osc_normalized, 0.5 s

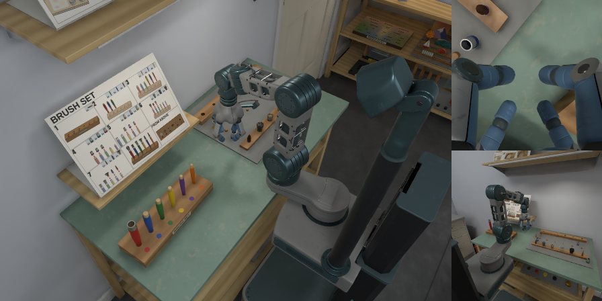R 490 -18 162, 0 1 -100, 6 100 1, 47, tips 0 -33 157, 33 0 157, 0 33 157, -33 0 157. Base. Camera -86 751 1184, 39 -52 -76, -80 -60 0

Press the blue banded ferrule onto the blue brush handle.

[0.232, -0.471, -0.177, -0.001, 0.008, -0.283, 0.42, 0.000, 0.000, 0.000, 0.000, 0.000, 0.000, 0.000, 0.000, 0.000, 0.000, 0.000, 0.000, 0.000, 0.000, 0.000]
